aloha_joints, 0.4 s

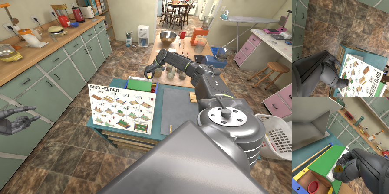R joints 59 57 -61 59 107 -62 -60, 584 -404 180, 0 0 -100, 65 76 0, 17, tips 13 23 105, 20 51 106, 5 54 105, -9 35 47, -18 35 42. L joints 117 66 -118 108 117 -59 135, 505 201 355, 22 -89 -40, 2 -41 91, 25, tips 13 -13 105, 13 -66 106, 6 -37 62, -8 -34 56, -18 -33 50. Torso joints 882. Base. Head -35 52. Camera 116 -44 685, 50 -35 -79, -57 -82 0
[2.049, 1.146, -2.054, 1.892, 2.037, -1.035, 2.356, 0.31, 0.013, -0.013, 0.105, 0.013, -0.066, 0.106, 0.006, -0.037, 0.062, -0.008, -0.034, 0.056, -0.018, -0.033, 0.050, 1.034, 0.993, -1.067, 1.038, 1.860, -1.085, -1.049, 0.21, 0.013, 0.023, 0.105, 0.020, 0.051, 0.106, 0.005, 0.054, 0.105, -0.009, 0.035, 0.047, -0.018, 0.035, 0.042, 0.882, 0.000, 0.000, 0.000, -0.611, 0.906]

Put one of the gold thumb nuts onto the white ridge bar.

[2.049, 1.146, -2.054, 1.892, 2.037, -1.035, 2.356, 0.32, 0.013, -0.013, 0.105, 0.013, -0.066, 0.106, 0.005, -0.037, 0.062, -0.008, -0.034, 0.055, -0.018, -0.033, 0.050, 1.032, 0.989, -1.067, 1.031, 1.860, -1.083, -1.053, 0.03, 0.015, 0.038, 0.100, 0.018, 0.043, 0.103, 0.005, 0.046, 0.102, -0.009, 0.036, 0.047, -0.018, 0.035, 0.042, 0.882, 0.000, 0.000, 0.000, -0.608, 0.907]
